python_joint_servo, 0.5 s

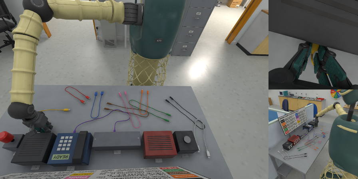R joints 116 58 23 75 -60 -52 -2, 732 -700 863, 0 0 -100, 0 -100 0, 15. Torso joints 732. Base. Camera 1025 -234 1593, -64 7 -77, 3 100 6
arm.servo_j([2.019, 1.017, 0.395, 1.314, -1.054, -0.915, -0.027])
arm.gripper.move(0.015)
torso.move(0.732)
base.move(0.000, 0.000, 0.000)

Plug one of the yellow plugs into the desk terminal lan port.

arm.servo_j([2.002, 1.005, 0.406, 1.296, -1.040, -0.917, -0.038])
arm.gripper.move(0.000)
